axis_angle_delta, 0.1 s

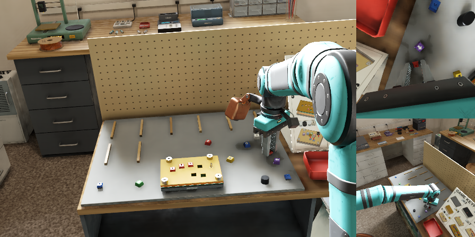R 718 -320 769, 0 1 -100, -26 96 1, 27. Base. Camera -30 287 1412, 81 -34 -49, -42 -91 -6

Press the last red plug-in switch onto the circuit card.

position: 0.0 0.0 0.0; rotation: -0.90 -0.45 0.00 0.4; gripper: 2.0
base: 0.0 0.0 0.0
